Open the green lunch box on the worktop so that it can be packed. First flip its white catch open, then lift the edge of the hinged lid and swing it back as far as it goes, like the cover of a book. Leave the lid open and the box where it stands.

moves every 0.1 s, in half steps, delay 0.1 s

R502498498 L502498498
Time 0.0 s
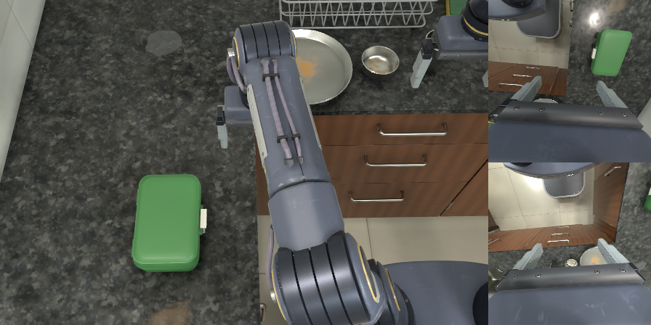C561 R584666381500600500400500498110e643628333 L505684363500600500400500498110e519629286

R500500496 L500500498
R496504496500498502500 L498500496500500500497
R489508495502496502500 L494502497
R485510493504494504496 L487504495500500500497
R477516492504490504500 L481508494
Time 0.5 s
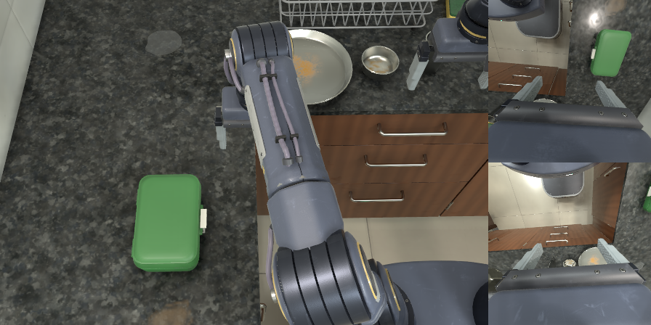C561 R582668381499600501400499496106e642628333 L504685362500600500400500498104e519628286

R469520491504488504497 L477510494500500500496
R463524490505486506500 L473514495
R457528488507484507496 L467516493502500502495
R452530487507482509500 L465518492
R448534485509478509496 L463518492500500500495
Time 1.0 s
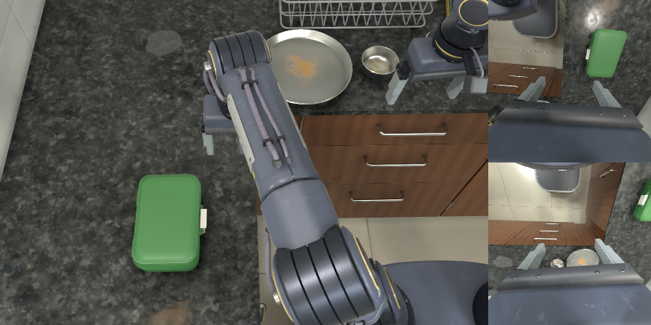C561 R572674379494600505402495483099e641628333 L496689361500600500400500498095e520628287

R444538486509478509500 L463522492
R440540484509478509496 L461524492500500500494
R436544482509474511500 L459526492
R432546481511472511495 L457528490500500502493
R432546483511474511500 L459530490
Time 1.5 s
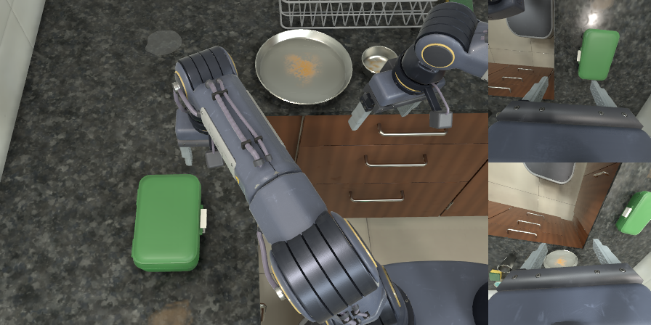C561 R555686375484598511408489461086e636629335 L484696360501600500400501498078e520628290

R432548481511472513495 L461530492500500502494
R430552481511470513500 L461532492
R430552481511470513495 L461534492502500500493
R430550481511470513500 L463536492
R430550481511470513495 L465536494500500500493
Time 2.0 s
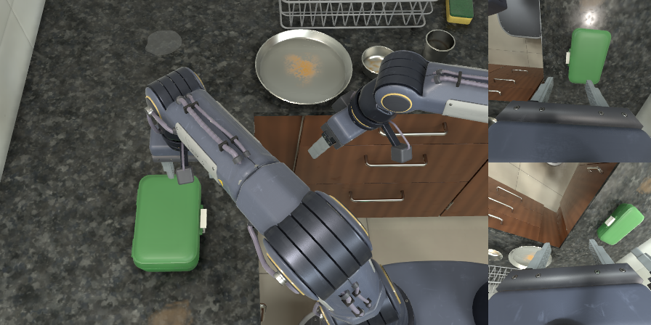C561 R536700370470594514424485437076e628632338 L473705358501600500400501498064e518628296

R432550481511470513500 L467536493
R432550481511470513495 L471536493500500502493
R434550481511470513500 L473538493
R438550480511470513496 L475538495500500500495
R440552482511470513500 L478538496
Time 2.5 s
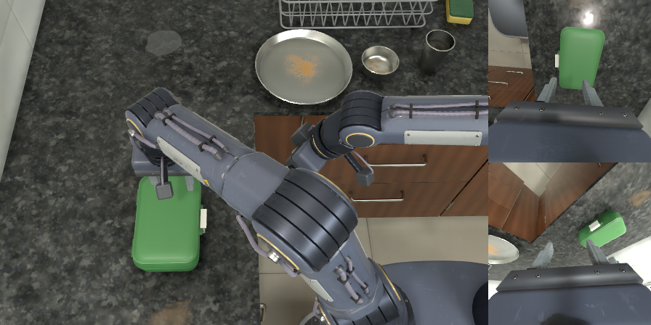C561 R515715365455588513449486415062e615640344 L464717357500600500400500498045e515629305

R440552482511470513500 L479538494
R442550482511472513500 L483538494
R446546481511474513500 L485536495
R450544483511474511500 L487536495
R452542485511474511500 L489534495
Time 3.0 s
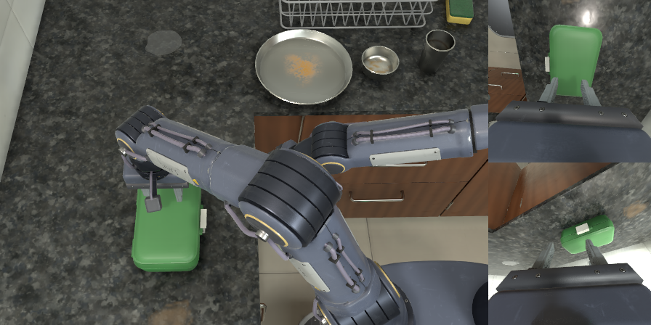C561 R499729361443582508474491404062e605649349 L459728356501600500400501498045e511631312

R456540484509476511500 L494534497
R460536486507478509500 L496530496
R465534488507480509500 L498530496
R469530489507482509500 L498526498
R473528489507482507500 L498522498
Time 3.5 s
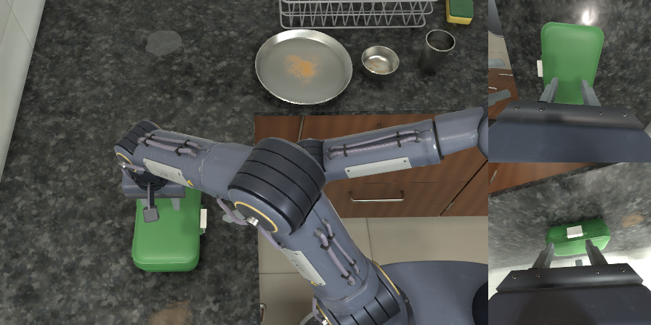C561 R489738358436577502493496400062e599659353 L457736355501600500400501498045e509633316

R475524491507486505500 L500520498
R479520492504492504500 L500516498
R485518489 L502514498
R491512493 L502510498
R494506497 L502506498
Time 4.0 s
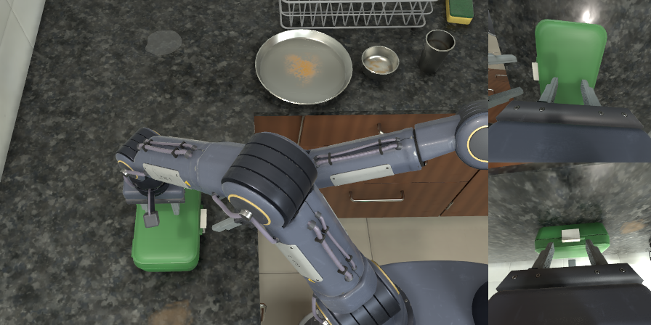C561 R483745356433575499502500400062e593667355 L456741355500600500400500498045e507634319

R498502498
hold
hold
R502498498
hold
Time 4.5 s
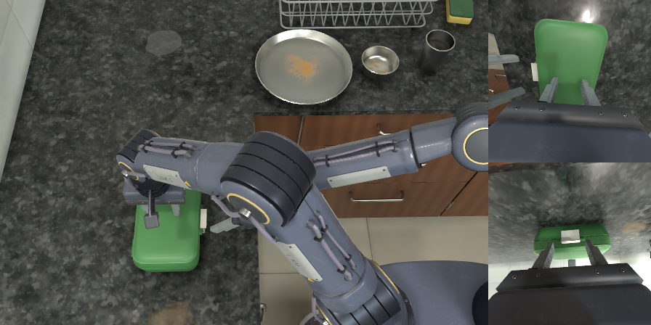C561 R482745356433574499501500400062e592668355 L456742355500600500400500498045e506635319

L504496498
R504496496 L504496496
L504496496
hold
hold
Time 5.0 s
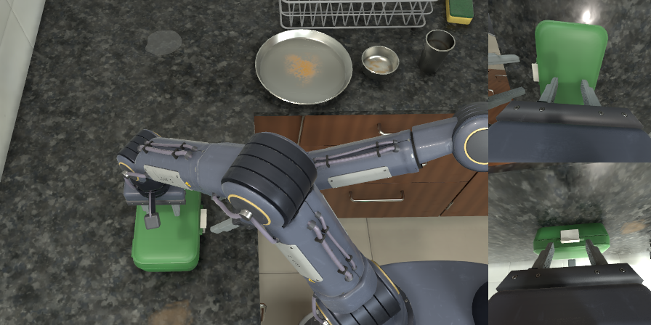C561 R482745355433574499501500400062e593667355 L456741355500600500400500498045e507634319

hold
R500500498 L502500500
R500502498500498502497
R496506498 L502504498
R494508499500500500500 L504506498
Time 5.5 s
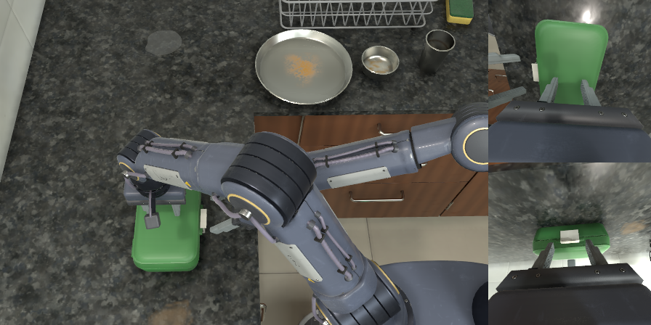C561 R482746355433574499502500400062e592668355 L456742355500600500400500498045e507634319

R492508497 L504508498
R492510497500500500497 L502508498
R492510497 L502508498
R492508499 L502508498
R492510497 L502508498
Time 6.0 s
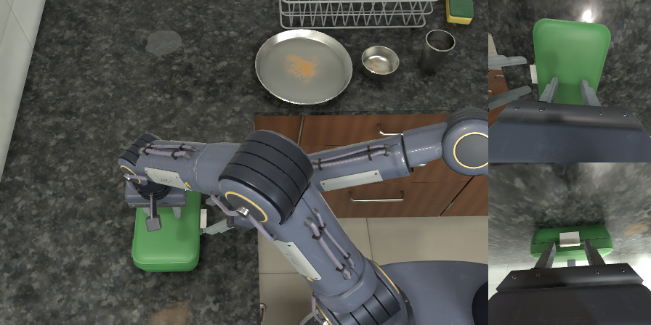C561 R479749355433574498502500400056e590671355 L457744355500600500400500498045e506635320

R494510499 L502506498
R496506498 L502504500
R498502498
hold
hold
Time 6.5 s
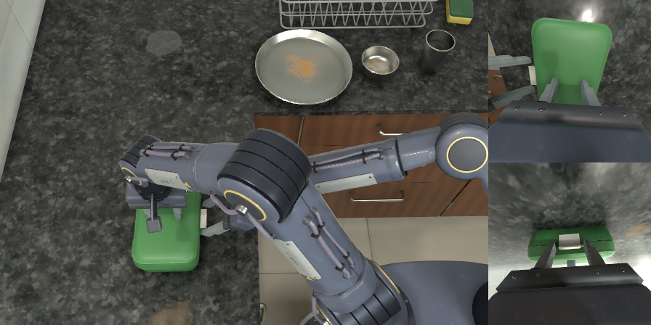C561 R477751355433574498502500400056e588674355 L456745355500600500400500498045e505636321

R502498500500500500496
L502502498
R502498500500500500496
hold
R502498498500500500496
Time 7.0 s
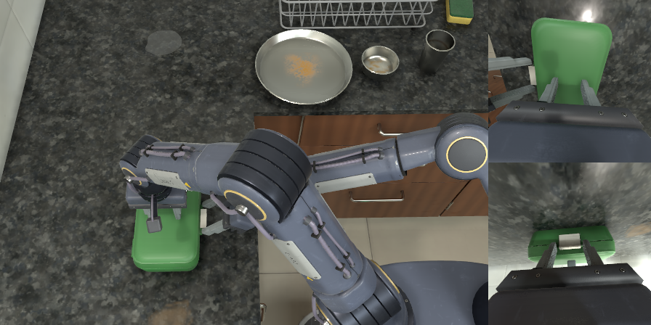C561 R477751355433574498502500400052e588674355 L456745355500600500400500498045e505636321

hold
R502498498502500500496
hold
hold
hold
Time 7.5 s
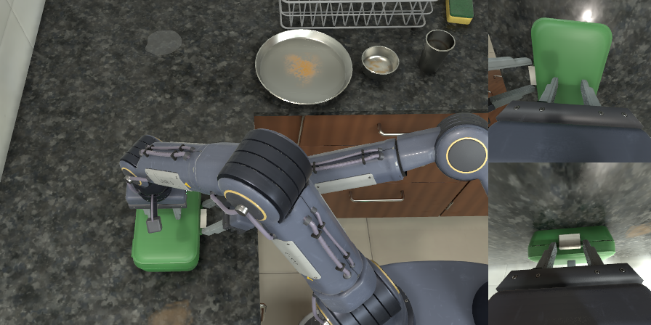C561 R477751355433574499502501400052e588674355 L456745355500600500400500498045e505636321

hold
R502498498500500500496
hold
R502498498500500502496
hold
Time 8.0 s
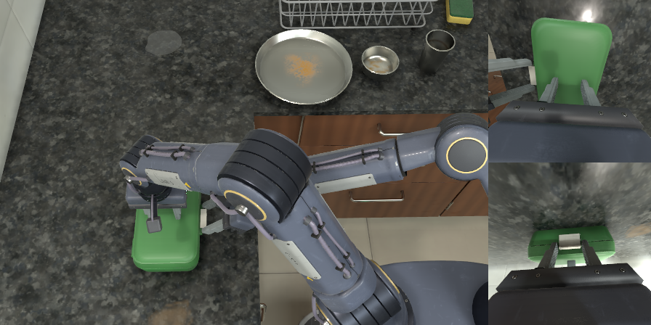C561 R477751355433574499502500400044e588674355 L456745355500600500400500498045e505636321

R502500498500500500496
hold
R502498498500500500496
R502498498500500500505
hold
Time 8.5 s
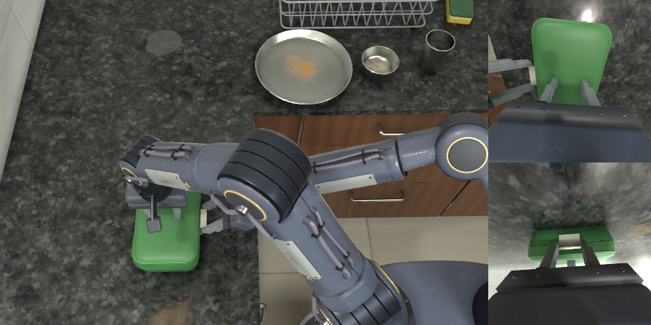C561 R477751355433574499502500400044e588674355 L456745355500600500400500498045e505636321

hold
hold
R504500498
R506500499
R510500499
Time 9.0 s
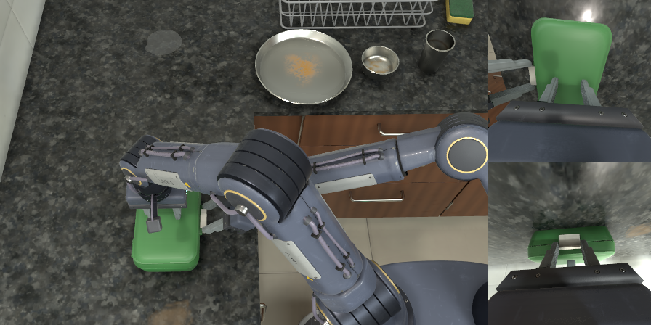C561 R478751355433574499502500400044e588674355 L456745355500600500400500498045e505636321

R514502499
R516504498
R514506499
R514506499
R512508499
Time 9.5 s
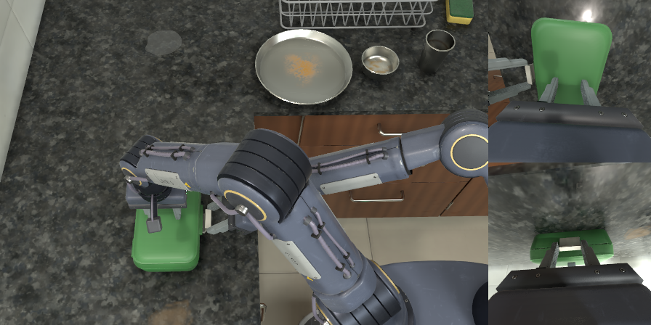C561 R481752355433574499502500400044e590672355 L456745355500600500400500498045e505636321

R512508499
R512510499
R508510499500500500500
R506510499
R506510499
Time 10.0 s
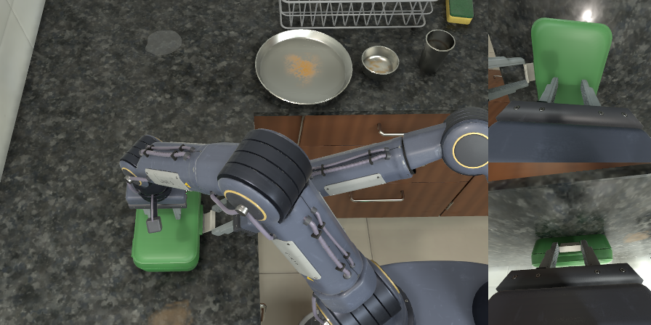C561 R483755355433574499502500400044e590672356 L456745355500600500400500498045e505636321

R504506498
R502504498
R502502498
hold
hold
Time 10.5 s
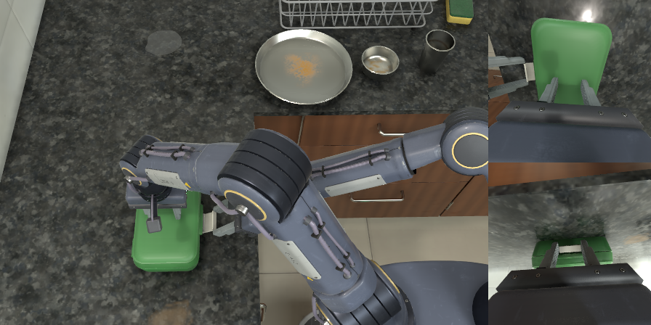C561 R483755355433574499502500400044e590672356 L456745355500600500400500498045e505636321

hold
R502504498
R502508498
R502510498
R500512498
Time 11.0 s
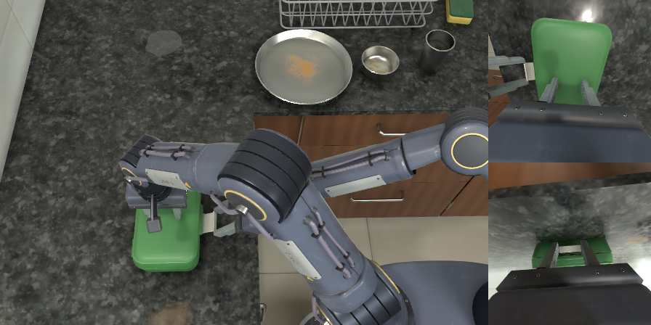C561 R483756355433574499502500400044e590672356 L456745355500600500400500498045e505636321

R500514498
R498512498
R498510498 L504502500
R498506498500500500518
L504502500500500500500
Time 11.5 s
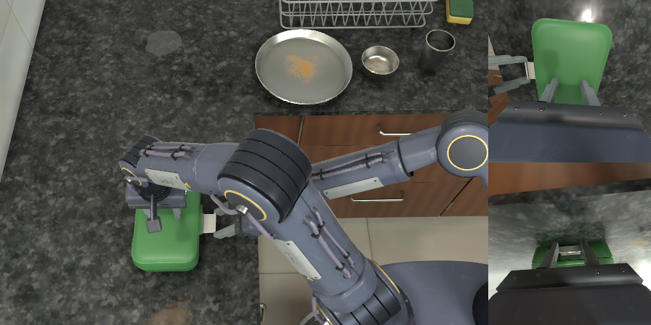C561 R483759355433574499502500400044e589674356 L456745355500600500400500498045e505636321

hold
hold
L504502498
hold
hold
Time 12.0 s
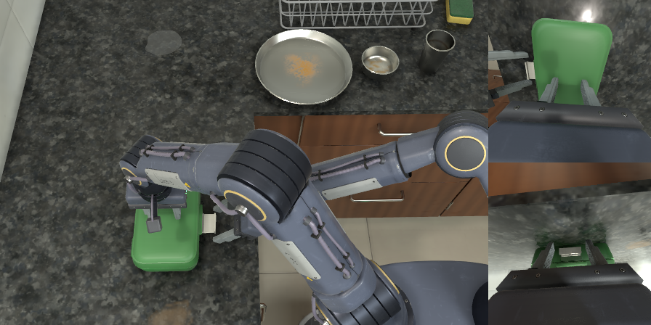C561 R483760355433574499502500400062e589674356 L456745355500600500400500498045e505635321

hold
R504496498 L504500498
R508492497500500500504 L504498498
R518484498 L504494498
R526478499500500500508 L504490498500500502500
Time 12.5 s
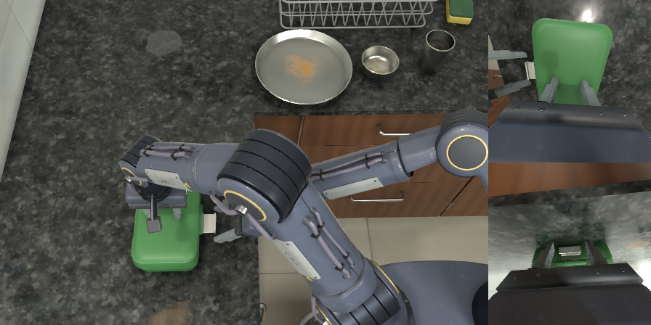C561 R484759355433574499502500400062e589674356 L456745355500600500400500498045e505635320

R534472500 L504484500501500508500
R540470502500500500510 L506482499501500512500
R549466503 L508480499500500516500
R555462502500500500506 L510480497500500518500
R559458504 L512480499500500518500
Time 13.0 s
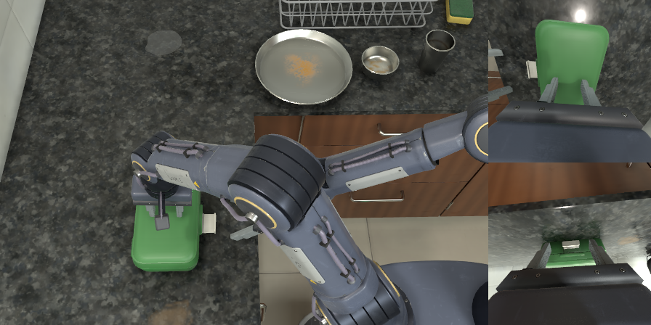C561 R495750356433574499502500400082e599662357 L458741355489599500401489498045e510632315

R565456505500500500507 L516482498500500520500
R571454509 L520484498500500522500
R575454510500500500507 L522486498498500522500
R582452514e586470517 L526490499498500524500
R584456513500498498508 L528492499500500524500
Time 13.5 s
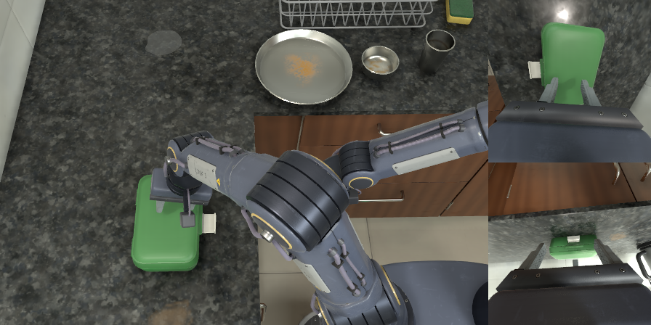C561 R512739359432574499501500400096e614652359 L462738355471596499404471499045e514629309

R584456515 L528496499500498524500
R588454517500500500506 L530498499499498526500
R590456519 L530502499499500526500
R591460521 L528504499501500526500
R587462523 L528508497501500526500
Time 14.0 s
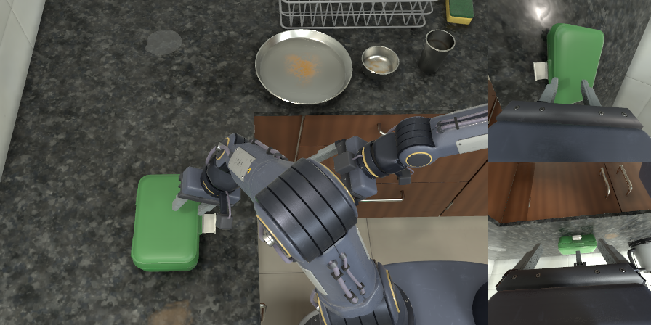C561 R536728364433574499502500400110e641646361 L470738355450586499414450499045e516628306

R585464523 L526510499501500526500
R583466522 L524512500501500526500
R578470520 L520512498501500526500
R573472521 L518512498500500524500
R562476520 L514512499500500522500
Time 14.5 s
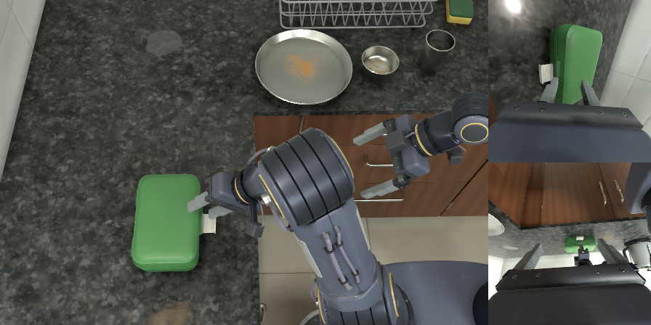C561 R559718371433574499502500400110e670647357 L476741355429571499430429499045e517630320

R554480517 L510514499500500522500
R541484512 L506514499500500522500
R529488507 L502512498500498518500
R519492504 L500510498500498516500
R510496501 L496510496500500516500
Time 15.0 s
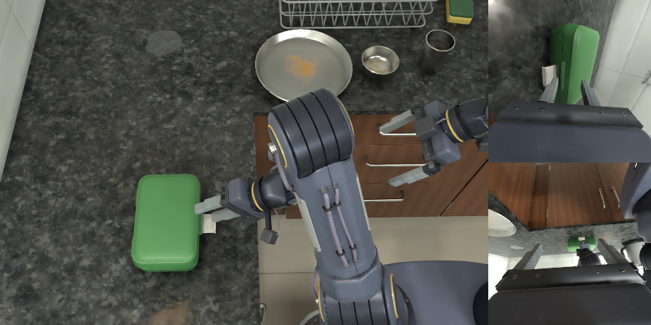C561 R569715374433574499502500400110e680648353 L477745355418558498442418498045e520635336

L496510496499500514500
L496506496499500512500
L496504498501500510500
L496502498501500506500
L498502498
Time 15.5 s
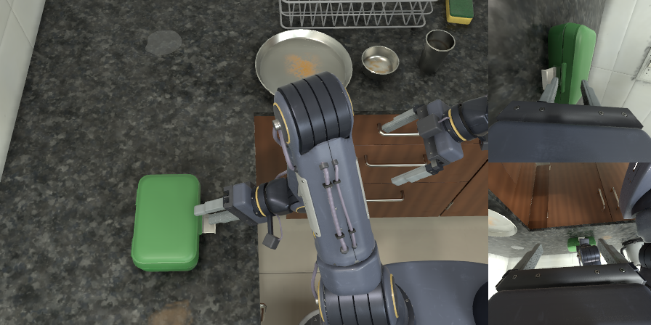C561 R570714374433574499502500400110e681648353 L476747355412548499452412499045e522641348

L500500498500500502500
L500500498
hold
hold
hold
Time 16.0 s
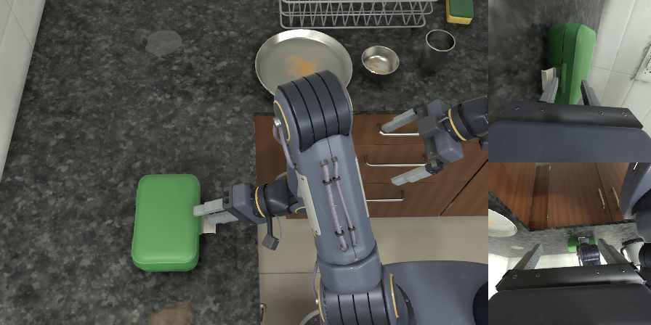C561 R570714374433574499502500400110e681648353 L476747355412547498453412499045e522642349

hold
hold
hold
L494500499
L490502499
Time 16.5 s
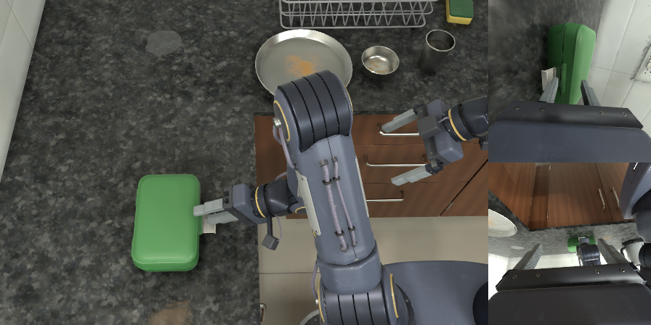C561 R570715374433574499502500400110e681648353 L476747355412547499453412499045e522642349

L488504497
L488504497
L490502497
L494500499
L496494498500500498500
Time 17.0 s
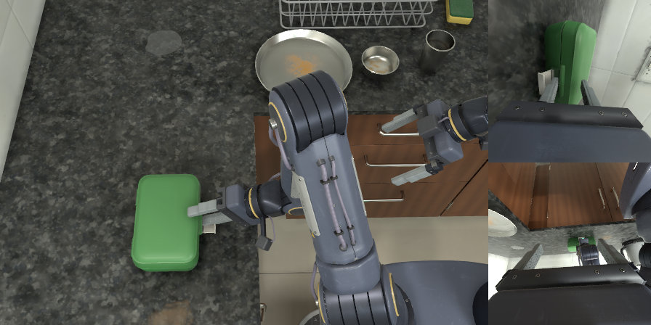C561 R570715374433574499502500400110e681648353 L472748355412547499453412499045e520643350

L498490498500500496500
L500488498499500494500
L498488498501500492500
L496486498501500490500
L496484496501500490500
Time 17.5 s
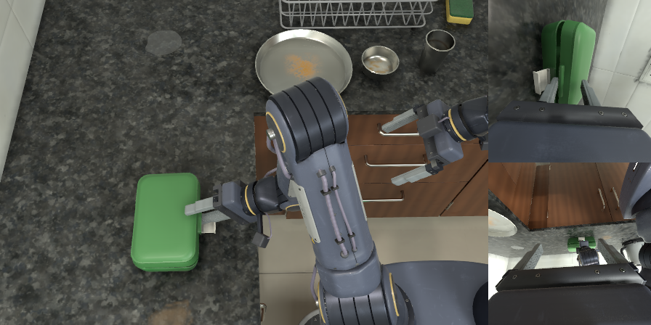C561 R570715374433574499502500400110e681648353 L471746355414552498448414499045e519639344

L492480497501500488500
L490480497501500486500
L488478497500500484500
L486480497500500482500
L486480497500500482500
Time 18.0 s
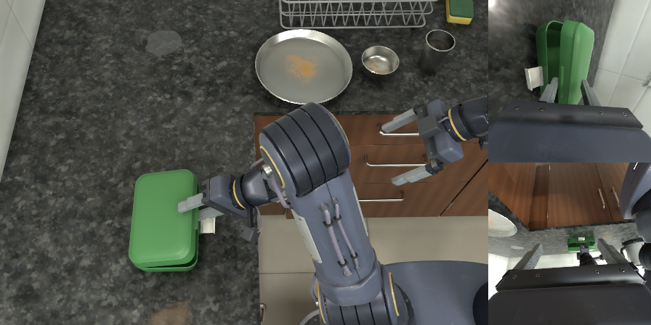C561 R570714374433574499502500400110e681648353 L468741355423564499436423499045e517631324

L486482499500500484500
L488486499501500488500
L490488499501500490500
L494492499
L496494498500500496500
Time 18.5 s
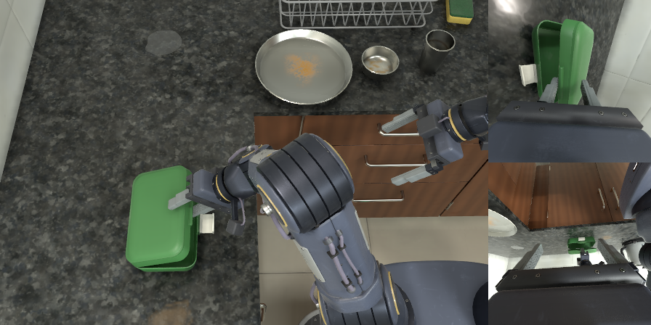C561 R570715374433574499502500400110e681648353 L465737355431572499428431498045e516629315

hold
hold
hold
L500496496502500498500
L496492496502500496500
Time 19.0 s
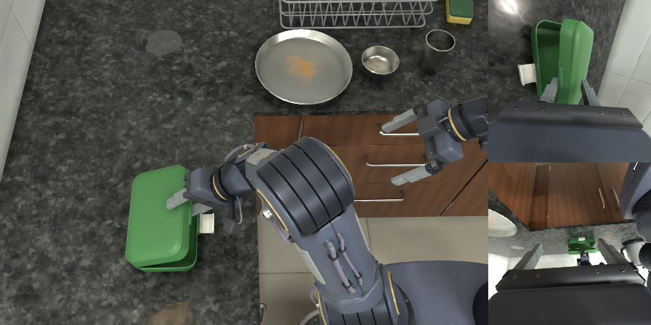C561 R570715374433574499502500400110e681648353 L465737355432573499427432499045e516629313

L490488497499500492500
L488484499499500488500
L482480500500500484500
L478478498502500480500
L472476497502500478500
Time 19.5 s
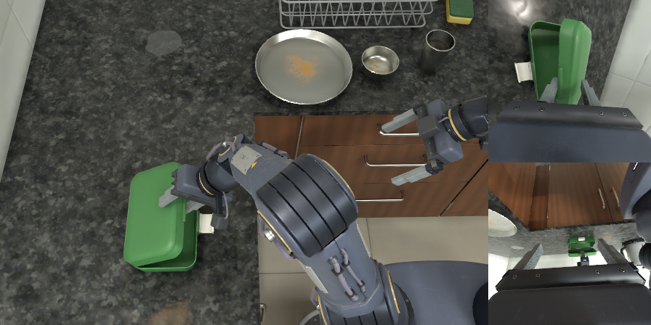C561 R570715374433574499502500400110e681648353 L461733355440580499420440499045e516629307

L468474497502500476500
L464474498499500474500
L462476498499500472500
L460478498501500472500
L457480496501500472500
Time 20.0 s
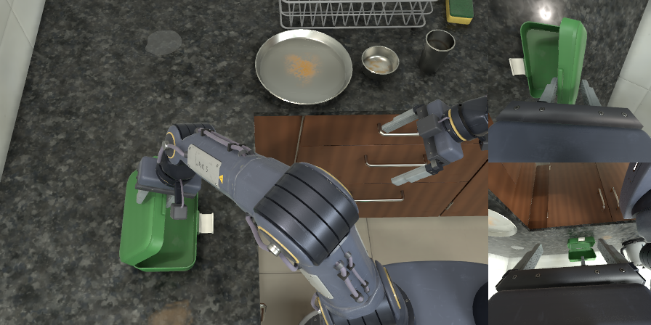C561 R570715374433574499502500400110e681648353 L452727355461592499408461498045e516628305

L455484497501500472500
L456486499501502472500
L458492498501502474500
L458496498501500474500
L462500500502500476500
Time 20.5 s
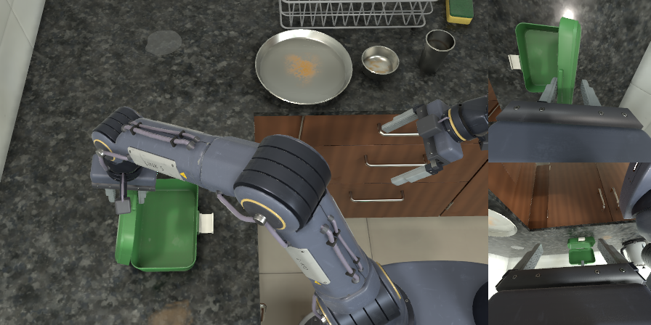C561 R570715374433574499502500400110e681648353 L439724354486599500401486498045e510632316

L466500500502502480500
L472500497500500484500
L478502496501500486500
L486502497501500490500
L492500497499500494500
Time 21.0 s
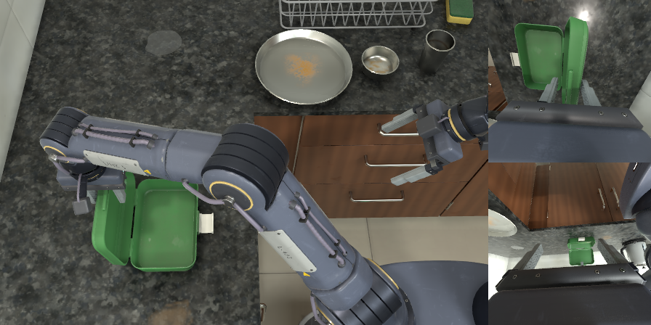C561 R570715374433574499502500400110e681648353 L431725355504600500400504498045e498642327

L498498498500500498500
hold
hold
hold
hold
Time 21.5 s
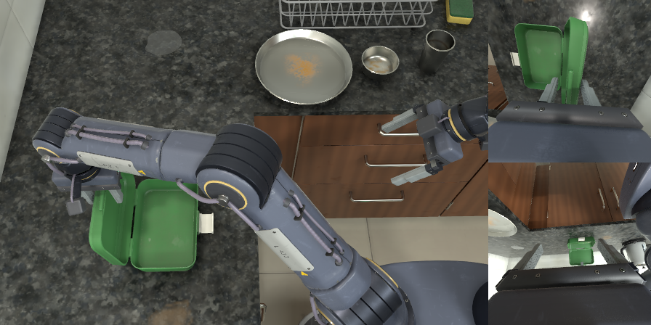C561 R570715374433574499502500400110e681648353 L430725355505600500400505498045e497643327

L504498498
hold
hold
hold
L500498498500500500508
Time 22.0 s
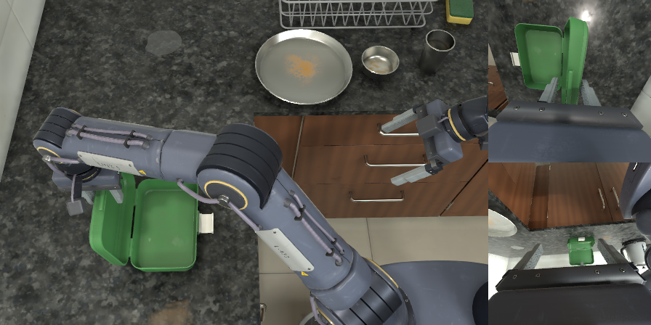C561 R570715374433574499502500400110e681648353 L430725354505600500400505498045e497643327

L498500498500500498517
L496502498
L492504499502500496527
L488506497501500494500
L486508497499500494523
